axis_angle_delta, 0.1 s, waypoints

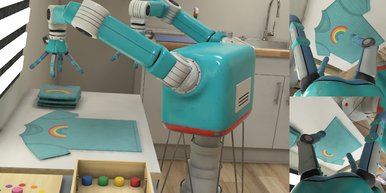R 318 70 1003, 0 0 -100, -54 84 -1, 79, tips 0 -46 123, 94 0 110, 0 46 123, -94 0 111. L 517 315 968, 0 1 -100, 43 -90 -1, 79, tips 0 46 123, 95 0 110, 0 -46 123, -95 0 110. Base. Camera -499 1511 1343, 45 -85 -28, -87 -49 8

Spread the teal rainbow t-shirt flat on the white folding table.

right position: -0.2 0.1 -1.0; rotation: 0.02 -0.10 -1.00 0.8; gripper: 7.1; thumb: 0.0 0.4 0.0; index: 0.2 0.0 -0.2; middle: 0.0 -0.6 -0.1; ring: -0.2 0.0 -0.2
left position: 0.8 0.0 -0.6; rotation: 0.15 0.75 -0.64 0.3; gripper: 7.1; thumb: 0.0 -0.4 0.0; index: 0.2 0.0 -0.1; middle: 0.0 0.7 0.0; ring: -0.2 0.0 -0.1
base: 0.0 0.0 0.0
